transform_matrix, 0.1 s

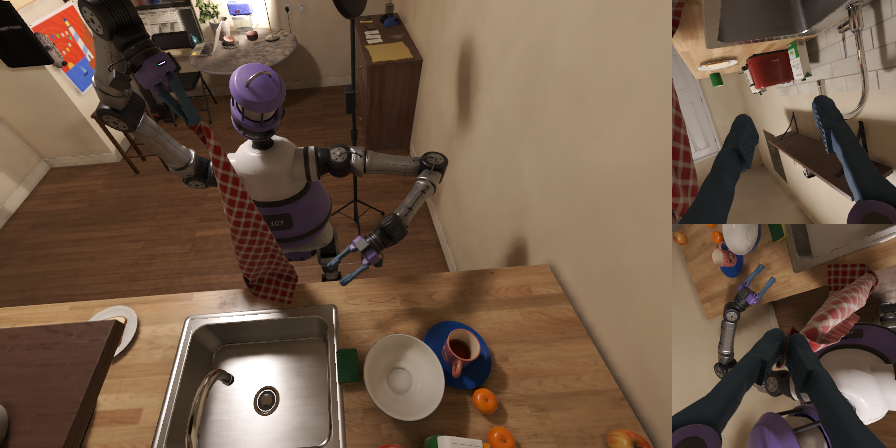R 321 -57 660, 28 40 -87, -49 -72 -49, 1. L 472 226 221, 48 -82 -30, 87 50 0, 50. Camera 925 241 1004, -63 -1 -78, 6 100 -6
right matrix: 0.825 -0.493 0.277 0.321 -0.566 -0.719 0.405 -0.057 -0.001 -0.490 -0.872 0.660; gripper: 0.001
left matrix: -0.156 0.865 0.477 0.472 0.261 0.502 -0.825 0.226 -0.953 -0.004 -0.304 0.221; gripper: 0.050

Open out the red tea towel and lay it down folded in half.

right matrix: 0.820 -0.522 0.236 0.312 -0.573 -0.748 0.335 -0.059 0.001 -0.410 -0.912 0.649; gripper: 0.000
left matrix: -0.156 0.865 0.477 0.472 0.261 0.502 -0.825 0.226 -0.953 -0.004 -0.304 0.220
